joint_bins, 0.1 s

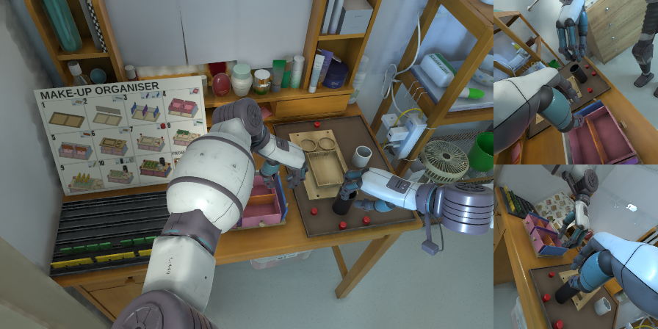R joints 44 44 -73 128 -9 -60 58, 526 -4 885, 39 8 -92, 80 47 38, 16, tips 21 40 153, 30 76 155, 6 77 154. L joints 61 39 -59 85 94 -75 -72, 648 136 863, 1 0 -100, 25 97 0, 31, tips 21 -32 153, 30 -83 154, 6 -83 154. Torso joints 545. Base. Camera 223 442 1605, 55 -26 -79, -39 -92 4

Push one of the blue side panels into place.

128 128 128 128 128 128 128 34 128 128 128 128 128 128 128 128 128 126 127 127 128 125 131 130 66 128 128 128 128 128 128 128 128 128 128 128 128 128
